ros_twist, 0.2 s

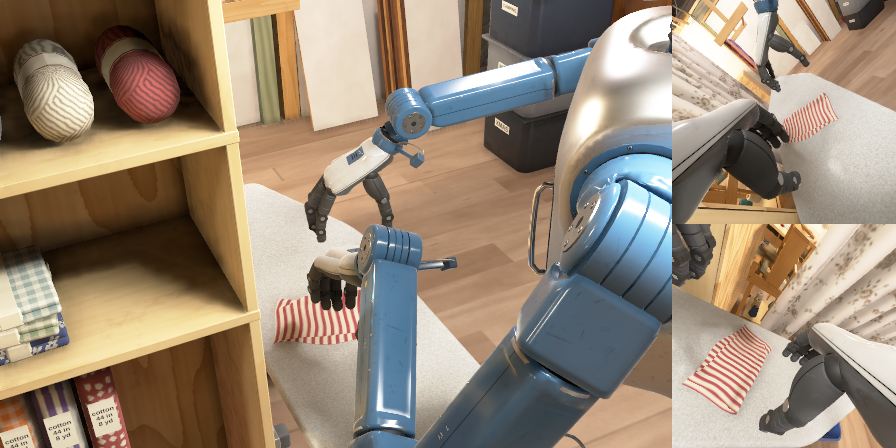R 630 -422 1045, 0 -4 -100, 88 47 -2, 120, tips 21 -4 177, 30 137 178, 5 137 178, -18 138 172, -39 136 151. L 526 -136 1054, 17 0 -98, -64 76 -11, 60, tips 21 -26 176, 30 -107 178, 5 -107 178, -18 -108 173, -39 -110 155. Camera 84 985 2028, 32 -78 -54, -93 -36 -5

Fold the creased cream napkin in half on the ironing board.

right_twist: {linear: {x: -0.025, y: -0.054, z: 0.036}, angular: {x: 0.00, y: 0.00, z: 0.00}}
right_gripper: {position: 0.120}
right_thumb: {thumb_x: 0.000, thumb_y: 0.000, thumb_z: 0.000}
right_index: {index_x: 0.000, index_y: 0.000, index_z: 0.000}
right_middle: {middle_x: 0.000, middle_y: 0.000, middle_z: 0.000}
right_ring: {ring_x: 0.000, ring_y: 0.000, ring_z: 0.000}
right_little: {little_x: 0.000, little_y: 0.000, little_z: 0.000}
left_twist: {linear: {x: -0.033, y: 0.007, z: 0.020}, angular: {x: 0.02, y: 0.01, z: 0.00}}
left_gripper: {position: 0.060}
left_thumb: {thumb_x: 0.000, thumb_y: 0.000, thumb_z: 0.000}
left_index: {index_x: 0.000, index_y: 0.000, index_z: 0.000}
left_middle: {middle_x: 0.000, middle_y: 0.000, middle_z: 0.000}
left_ring: {ring_x: 0.000, ring_y: 0.000, ring_z: 0.000}
left_little: {little_x: 0.000, little_y: 0.000, little_z: 0.000}
